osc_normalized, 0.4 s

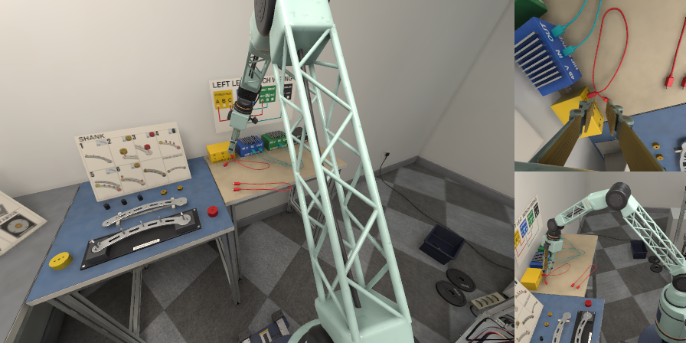R 946 -85 111, 25 22 -94, -84 53 -10, 31. Base. Camera 59 173 614, 73 -34 -59, -42 -91 0

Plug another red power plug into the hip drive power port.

[0.028, 0.027, 0.025, -0.079, -0.044, 0.716, 0.65, 0.000, 0.000, 0.000]
